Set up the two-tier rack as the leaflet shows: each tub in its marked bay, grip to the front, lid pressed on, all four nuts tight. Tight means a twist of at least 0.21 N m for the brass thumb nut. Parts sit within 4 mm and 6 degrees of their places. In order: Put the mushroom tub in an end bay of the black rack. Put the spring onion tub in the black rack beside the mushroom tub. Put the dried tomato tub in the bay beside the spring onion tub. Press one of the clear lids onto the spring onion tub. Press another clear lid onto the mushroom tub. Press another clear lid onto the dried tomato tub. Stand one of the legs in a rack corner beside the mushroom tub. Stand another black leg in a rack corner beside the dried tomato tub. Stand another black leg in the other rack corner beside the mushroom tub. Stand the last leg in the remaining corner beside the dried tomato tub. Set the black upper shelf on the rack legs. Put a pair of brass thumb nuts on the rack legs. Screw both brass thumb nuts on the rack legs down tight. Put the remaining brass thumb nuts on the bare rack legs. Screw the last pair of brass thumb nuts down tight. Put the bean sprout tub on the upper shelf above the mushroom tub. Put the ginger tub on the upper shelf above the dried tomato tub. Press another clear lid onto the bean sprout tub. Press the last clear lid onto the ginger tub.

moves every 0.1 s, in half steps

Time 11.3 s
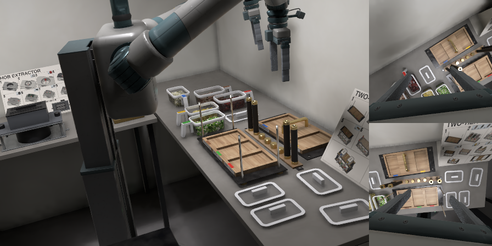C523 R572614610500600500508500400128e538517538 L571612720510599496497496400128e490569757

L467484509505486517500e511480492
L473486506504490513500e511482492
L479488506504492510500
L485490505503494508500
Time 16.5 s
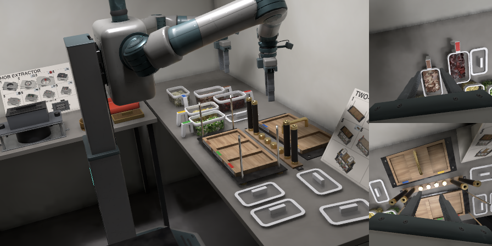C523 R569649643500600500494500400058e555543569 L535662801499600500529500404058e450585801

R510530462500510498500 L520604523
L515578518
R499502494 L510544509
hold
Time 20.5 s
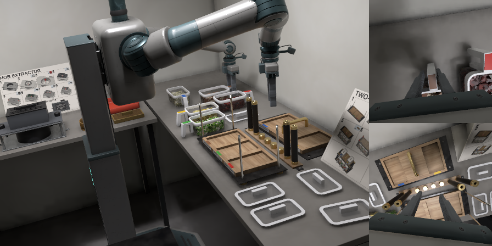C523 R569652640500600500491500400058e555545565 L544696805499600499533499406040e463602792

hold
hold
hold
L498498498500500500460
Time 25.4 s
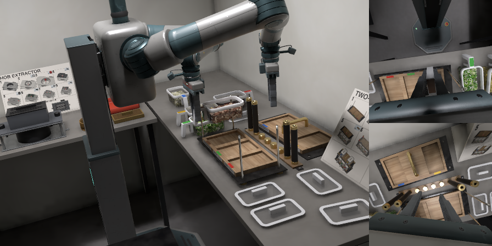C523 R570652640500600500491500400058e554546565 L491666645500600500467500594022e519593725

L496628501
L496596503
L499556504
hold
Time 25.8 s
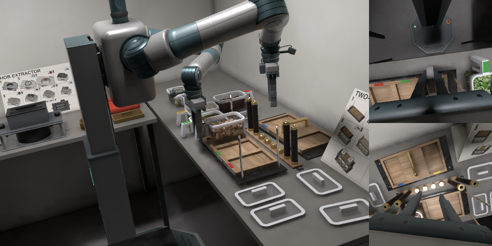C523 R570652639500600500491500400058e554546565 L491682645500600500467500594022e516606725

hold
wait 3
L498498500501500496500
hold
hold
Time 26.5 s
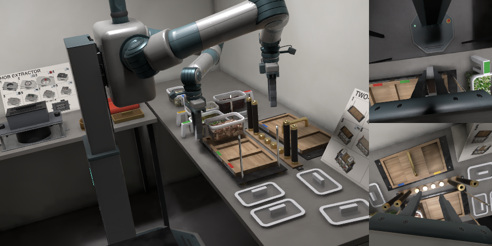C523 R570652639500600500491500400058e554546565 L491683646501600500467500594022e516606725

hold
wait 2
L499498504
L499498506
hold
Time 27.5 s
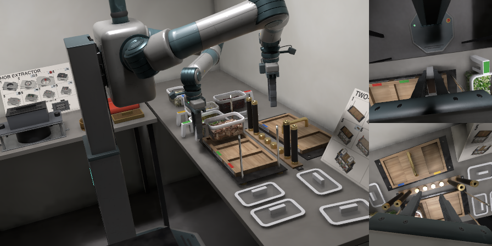C523 R570652639500600500491500400058e554546565 L491683646501600500467500594022e516606726

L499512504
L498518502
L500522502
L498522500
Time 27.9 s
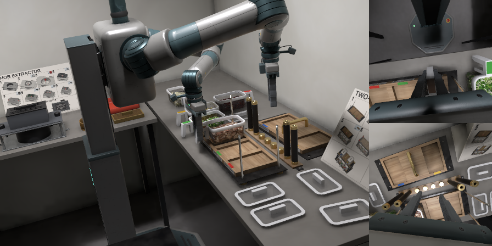C523 R570652639500600500491500400058e554546565 L491686646500600500468500595022e515608726

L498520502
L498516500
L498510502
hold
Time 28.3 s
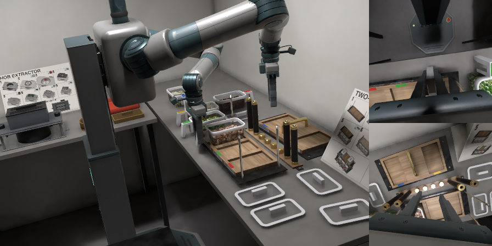C523 R570652639500600500491500400058e554546565 L491689647500600500467500595022e514610727

hold
hold
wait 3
L498498500500500500536
hold
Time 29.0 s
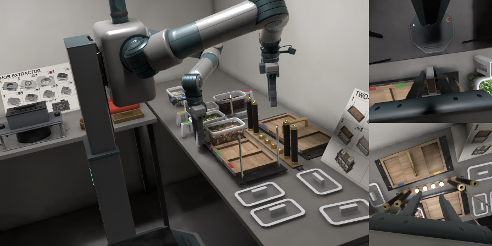C523 R570652639500600500491500400058e554546565 L491689646500600500467500595052e514610726

hold
hold
L498486502
L500462502
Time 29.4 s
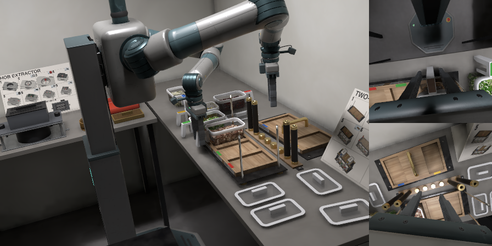C523 R570652639500600500491500400058e554546565 L492688647500600500467500595058e514610726

L500424502
L498384500
L496356503
L494344503500498500500
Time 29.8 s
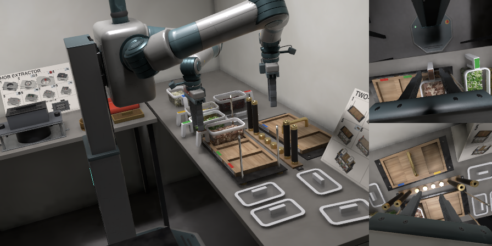C523 R570652639500600500491500400058e554546565 L492669647501600500467500594058e517599726

L500346522500488500500
L509358553500474500500
R493484505 L521382594500458502500
R486464510500498502500 L531414625500442502500
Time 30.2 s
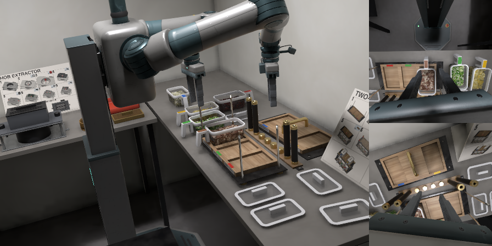C523 R569651639500600500491500400058e554546565 L494646656501600500452500588058e517580734

R459448523501494504500 L536444646500430502500
R423444539499490506500 L537468654500424500500
R387454555499486508500e496466549 L540484656500422500500
R367470566500482510500e501472567 L542496655502422500500
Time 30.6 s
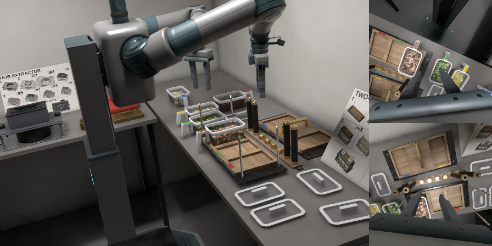C523 R556643646497600500497500400058e553540568 L502641682500600499419501559058e502575763

R358482572500480512500e503480581 L542504655502422502500
R354492573500480512500e505492590 L542512655502422502500
R354496573500480512500e502494599 L540520656502424500500
R352498571498480512500e499498608 L538526658502424500500
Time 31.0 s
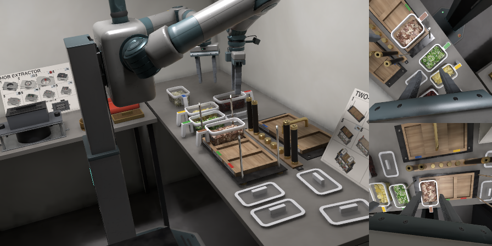C523 R532641659491600499509500400058e553537583 L509643708499600500401500517058e481576785

R352498571498480512500e495500616 L538530658502424500500
R352498573498480512500e491506621 L540528658502424500500
R354502573498482512500e486512626 L541526653502422498500
R354504573500482512500e479516629 L541524651502422498500
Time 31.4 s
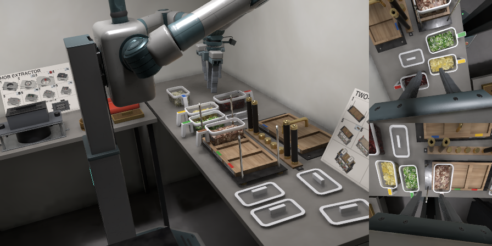C523 R511641670486599496520499402058e551536604 L515648732499600499403499477058e461579797

R355516570500482512500e471524634 L541526649502424498500
R355532568498480512500e468540639 L541524649502424500500
R367556564498482512500e466558637 L541526649502424500500
R382582560498484511500e466576629 L541528649502424500500
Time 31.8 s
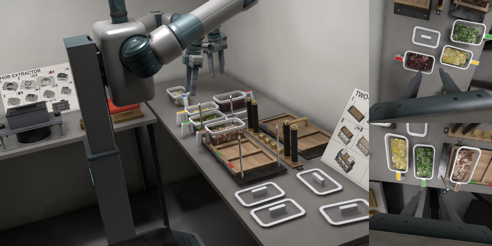C523 R484648684479597492532499405058e546541628 L523653762499600499427498432058e449581801

R406608548499488508500e470592612 L541530649504424497500
R430628532501492506500e473600594 L542528647504424497500
R456626517501494504500e481596568 L542524647504422497500
R477606506e492586540 L544522647502422500500
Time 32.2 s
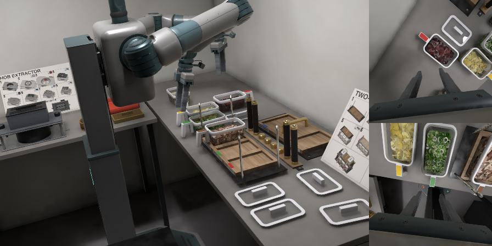C523 R473666690476597489536499407058e540556646 L529658784500600499459499409058e446583802

R490572500e503572516 L545524649502424500500
R497538496 L545528649502424500500
R499514496 L542538645504426499500
L539552638504428497500
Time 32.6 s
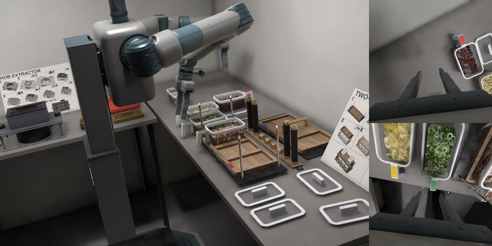C523 R472676690476596490537499407058e541565648 L537664814499600498509498400058e453585800

L533564612504442497500
L522568575504460497500
L514556538504478499500
L508532513
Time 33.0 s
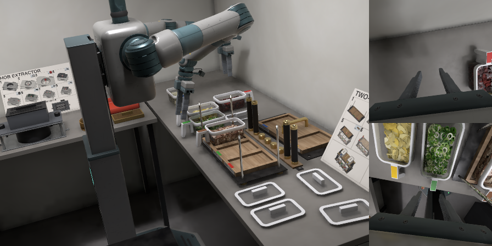C523 R472676690476597490537499407058e540565648 L540675827500600498532499405058e462591795

hold
hold
hold
hold
hold
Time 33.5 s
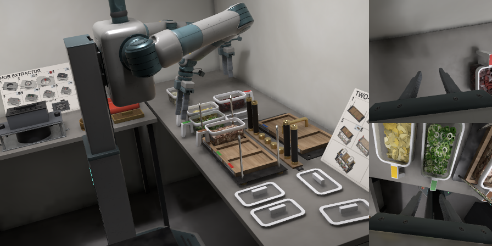C523 R472676690476597490537499407058e541565648 L541676827500600500532500405058e463592795

hold
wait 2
L499496492
L498494490
hold
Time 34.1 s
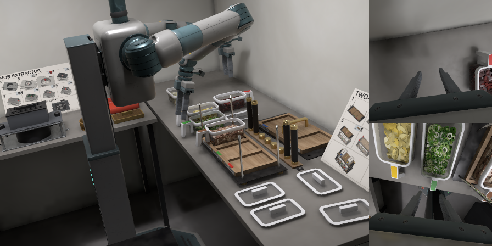C523 R472676690476597490537499407058e541565648 L541676827500600500532500405058e463592795

hold
hold
R501520494502500500500
R504542487502498500500e513552490
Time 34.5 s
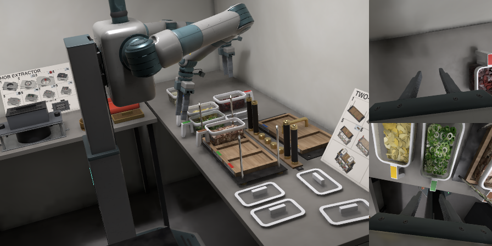C523 R472676690476597490537500407058e541565648 L541675826500600500532500405058e463592795

R506570487e519596483
R505586491e520628474 L499498496
R503588495e509618482
R499574496e501582492
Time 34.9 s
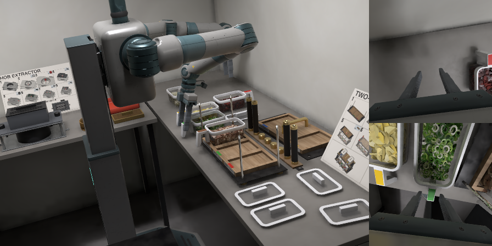C523 R473690689476596490538500407058e543583645 L541675826500600500532500405058e463592795

R498546498
hold
hold
R500500498502500500460
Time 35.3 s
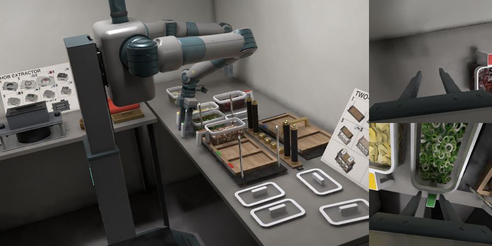C523 R473696689476597490538500407058e543588645 L541675826500600500532500405058e463592795

R499498496502500500460
R499498496500500500460
R500498498500500500478
hold
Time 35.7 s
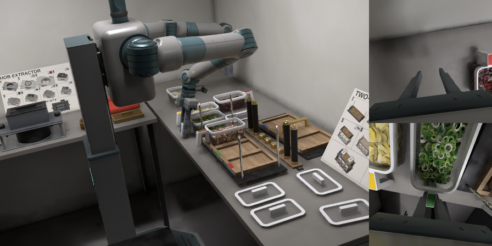C523 R473696689476597490538500407022e543588645 L541675826500600500532500405058e463592795

hold
hold
hold
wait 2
R497474496
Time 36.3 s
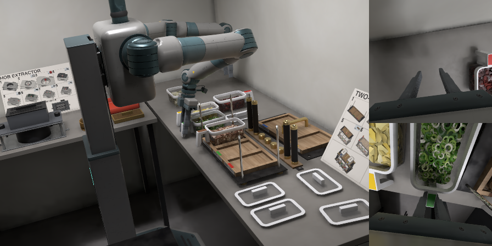C523 R473696689476597490538500407022e543588645 L541675826500600500532500405058e463592795

R497446494
R497402496
R497370494
R497348496e511394482
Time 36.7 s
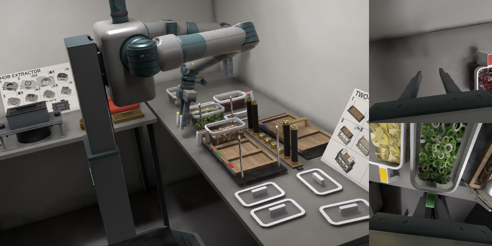C523 R473683688475596491538501407022e545579643 L541676826500600500532500405058e463592795

R499340492e508388476
R502336488e507388468
R505338479500500500500e509392456
R506346465500502500500e511398443
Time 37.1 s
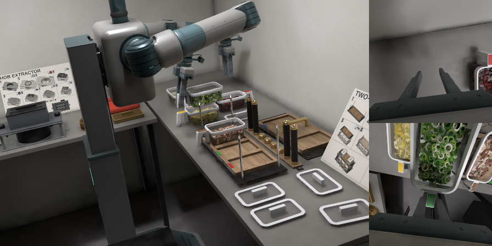C523 R473655687476597491537501407022e546560638 L541675826500600500532500405058e463592795

R508362448500506500500
R510398425500508498500
R512438411500508498500
R511486421500506498500
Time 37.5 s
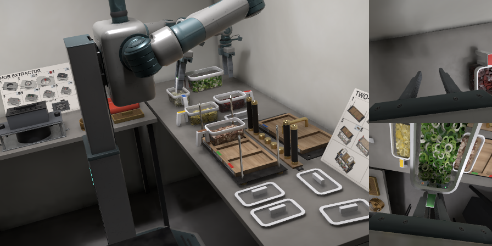C523 R475636676475597492533501406022e549547625 L541675826500600500532500405058e463592795

R509520446500504500500
R504528473e508512487
Re502506498
R499504496
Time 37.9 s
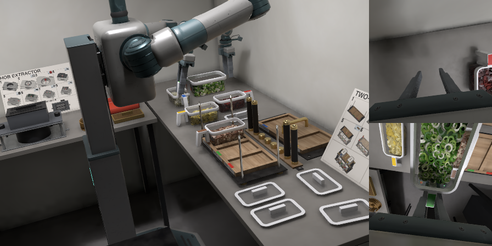C523 R476640670474596492532501405022e551548620 L541676826500600500532500405058e463592795

hold
hold
R499496496501500496500
hold
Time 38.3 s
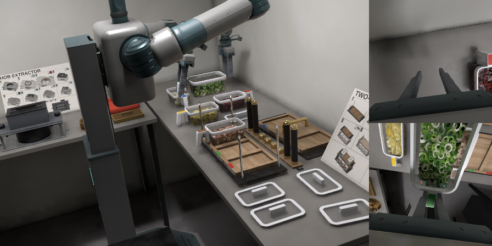C523 R476640670475596492532501405022e551548620 L541675826500600500532500405058e463592795

hold
hold
hold
hold
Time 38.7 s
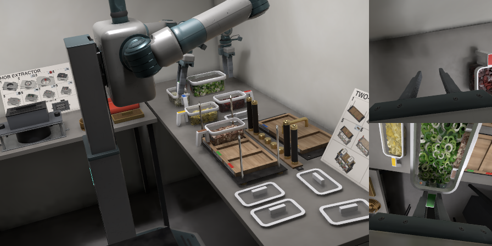C523 R476640670475597492532500405022e551547620 L541675826500600500532500405058e463592795

B500497500
B501487500
B503474500
B504460501
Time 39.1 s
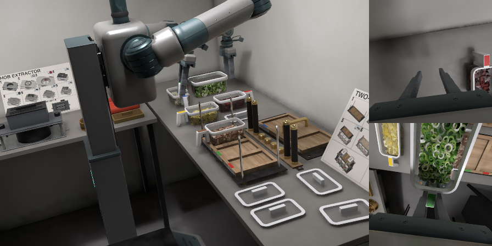C523 R477640666476597491532500405022e553547615 L543676823500600499532499405058e465592790

B505449501
B506441500
R499498496 B506437500
B506437501
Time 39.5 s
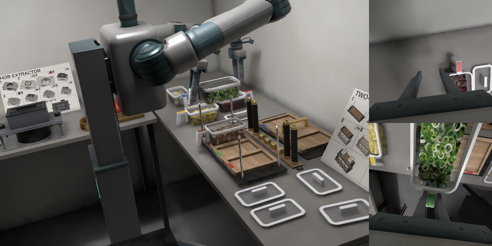C523 R489640640475597492532501405022e563547593 L555675796500600500532500405058e475592768

B506441501
B506447500
B504456500
B503468500
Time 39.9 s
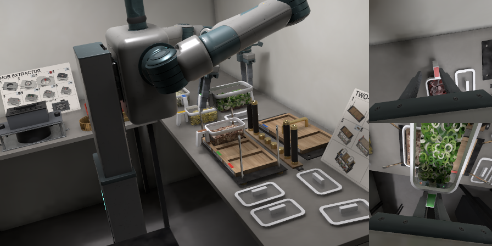C523 R498640621475597492532501405022e572547574 L563675777500600500532500405058e484592748

B502482500
hold
hold
hold
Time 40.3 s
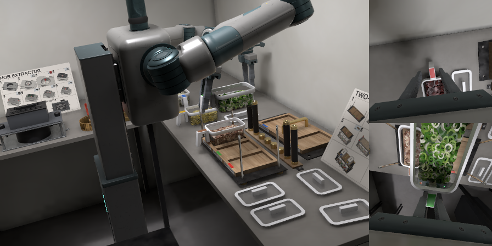C523 R499640619475597492532500405022e574547570 L564676776500600500532500405058e486592743

hold
hold
hold
hold
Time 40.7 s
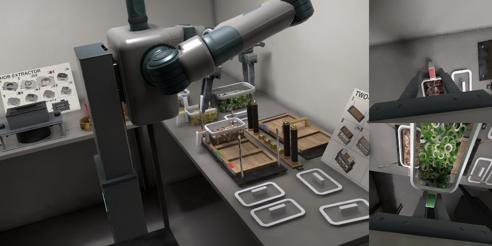C523 R499640618475597492532501405022e575547569 L564675775500600500532500405058e486592744

hold
hold
R498516498
R497540496 L497498496
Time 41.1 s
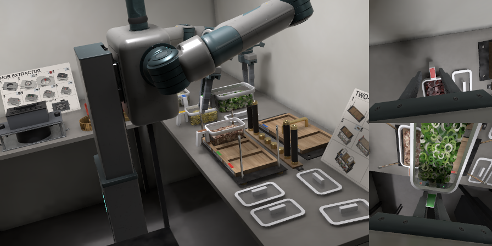C523 R499641619475597492532500405022e574548570 L564676776500600500532500405058e486592744

R497574496
R498598498
R500618500e508584527
R502628498e506590525 L498496498
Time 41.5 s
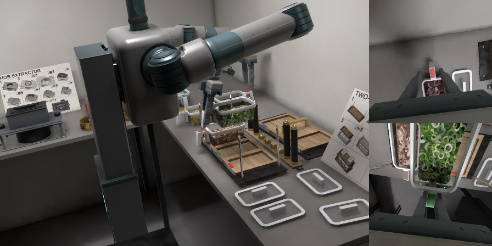C523 R499659619475596492532500405022e576559574 L564676776500600500532500405058e486592744

R500628498e500592526
R499622496e498590523
R497600496e497576519
R499574496e496556511 Le511504494
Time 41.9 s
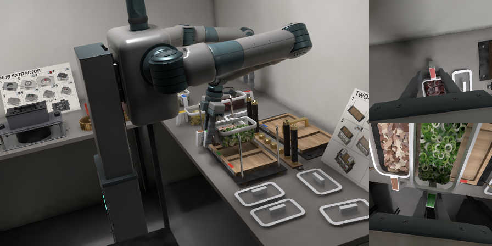C523 R499679619475596492532500405022e576575577 L564676776500600500532500405058e485592744

R500542498e497532507
Re499512504 Le511504494
R500502498
hold
hold
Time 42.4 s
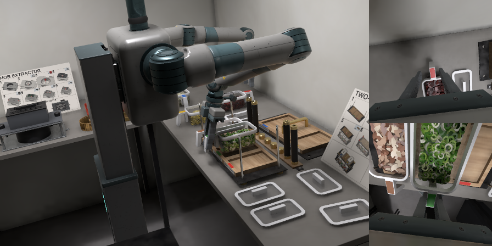C523 R499683619475597492532500405022e575580578 L564676776500600500532500405058e485592744

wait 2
R502498498 L501518492
R504500497500500498500 L504542487
R504508497 L501572484
R502518498 L500588486
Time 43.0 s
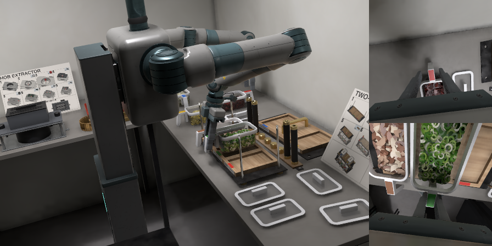C523 R499683618475596492532500405022e576580578 L564682774500600499532499405058e487596742

R500522498 L497586492
R500524498 L497572496502500500460
R500520498 L498542498502500500460
R500516498 L497518496502500500460
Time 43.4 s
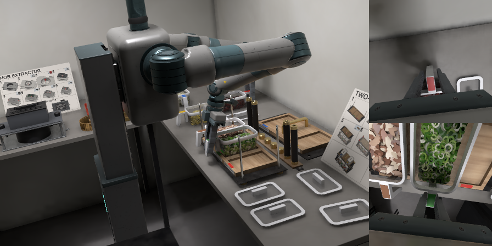C523 R499688618475596491532500405022e575584578 L564695774499600500532500405028e490603739

R500510498 L499502496502500500472
hold
L497500496500500500500
R500498498
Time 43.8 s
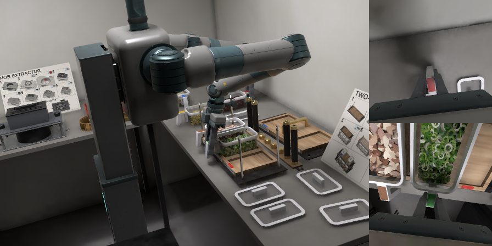C523 R499689619476597492532500405022e575585579 L564696774500600500532500405022e490603739

hold
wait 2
R500500498500500500536 L498476498
L500448498
L500402500e488448516
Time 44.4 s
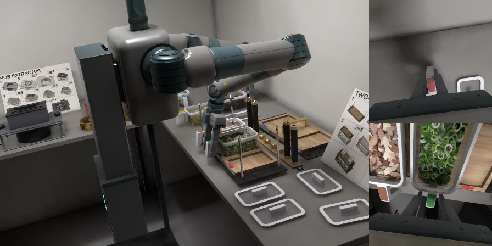C523 R500689619475597492532500405058e575585578 L564693774500600500532500405022e488602740

R497498496 L499366492498504502500e489434518
L494348473498514502500e478424524
R497494496 L487350445498528502500e466430526
R498474498 L480366414498546502500e454440526
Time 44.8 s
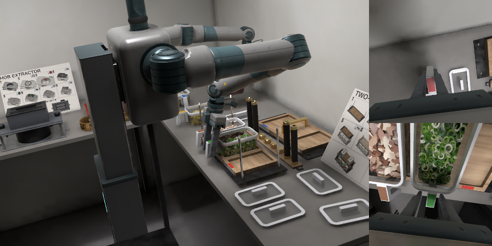C523 R499689619475597492532500405058e575585578 L564671771501600500525500403022e482590745

R500444498 L472386391498560502500e457450523
R502404498 L467404372498570502500
R505372493e505394481 L463418358499576504500
R521354480 L463430350499580504500
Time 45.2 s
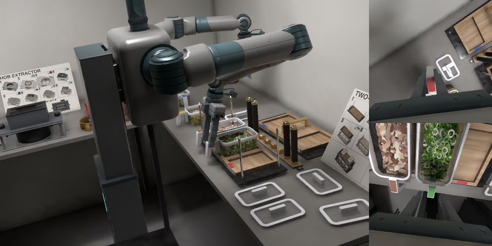C523 R500676619476597492532500405058e576574577 L559654751501600501488501401022e473582750

R543356465500502498500 L465442346499584504500
R572374448501502496500 L466454341498584502500
R597398434501504494503 L467462337498586502500
R617422420501504494500e520436339 L467466335498586502500e531488489
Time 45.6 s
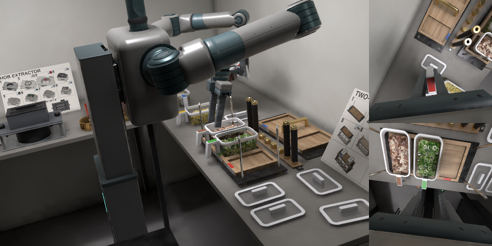C523 R510654612478597493531500405061e579555560 L554646725501600500442501418022e472580750

R627442412501504494494e514452325 L467468333499588504500e546486484
R633458407501504494500e505468323 L467470335501588504500e557486478
R636470405501506492500e496484326 L467472337501588504500e568490473
R636482403501506492500e487496334 L469474337500586502500e580490467
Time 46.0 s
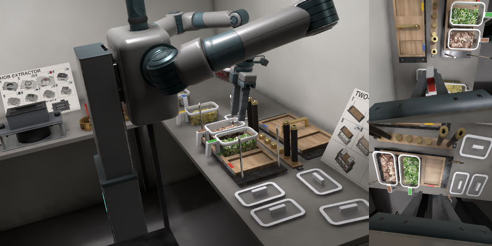C523 R533645597481598495528501404055e581548530 L548641698501600500410501457022e479577748

R636492401500506490500e480508341 L467474337500586502500e591490459
R638500400500504490500e474516352 L468472339500586502500e597488450
R637506398500504490497e468520365 L466472339500588502500e608486442
R637510398500506490500e466524378 L468470341500588502500e610484429
